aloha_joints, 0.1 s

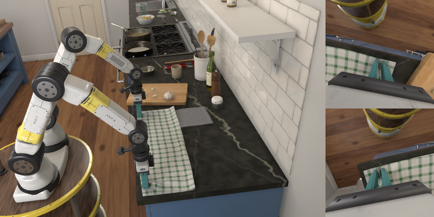R joints 2 24 -7 114 -9 41 -2, 538 -230 15, 0 0 -100, -1 100 0, 14. L joints 5 25 -16 110 -3 43 -17, 534 321 15, 0 1 -100, 0 100 1, 13. Camera 582 -1185 939, 5 86 -51, 99 -10 -7
[0.089, 0.437, -0.280, 1.915, -0.056, 0.747, -0.296, 0.11, 0.033, 0.417, -0.116, 1.983, -0.163, 0.721, -0.027, 0.12]

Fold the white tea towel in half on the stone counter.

[0.114, 0.440, -0.276, 1.907, -0.045, 0.747, -0.324, 0.43, 0.049, 0.423, -0.119, 1.975, -0.163, 0.725, -0.045, 0.43]
